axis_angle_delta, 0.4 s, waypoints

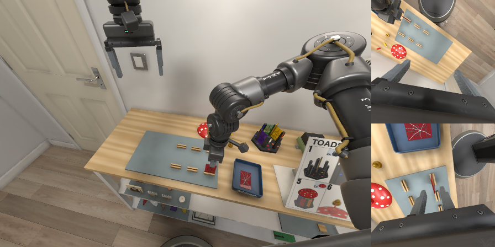R 414 -159 132, 0 0 -100, -94 34 0, 33. L 549 71 452, 0 0 -100, 0 100 0, 110. Base. Camera 132 -11 629, 71 -9 -70, -13 -99 0

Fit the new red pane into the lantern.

right position: 0.1 0.0 -4.9
left position: 0.0 0.0 0.0
base: 0.0 0.0 0.0
